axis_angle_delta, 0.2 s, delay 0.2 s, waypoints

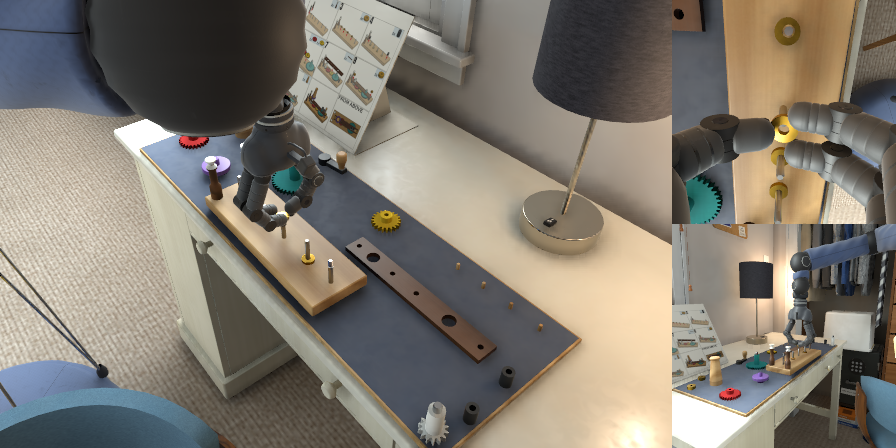R 641 -265 89, 0 0 -100, -98 -18 0, 8, tips 0 -18 160, 15 12 161, -15 12 161. Base. Camera 403 -949 701, 33 67 -66, 89 -45 -1

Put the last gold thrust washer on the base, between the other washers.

position: 0.0 0.1 -0.3; rotation: 0.71 -0.29 0.65 0.1; gripper: 0.0; thumb: 0.0 1.0 -0.6; index: 0.0 -0.6 -0.3; middle: 0.0 -0.7 -0.4
base: 0.0 0.0 0.0
